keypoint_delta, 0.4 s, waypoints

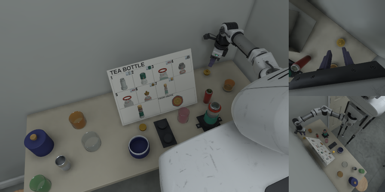R 323 835 863, -16 98 7, 41 0 91, 34. Base. Camera 951, -5 79 61, 100 6 0

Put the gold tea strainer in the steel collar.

R494534517493500518517500502
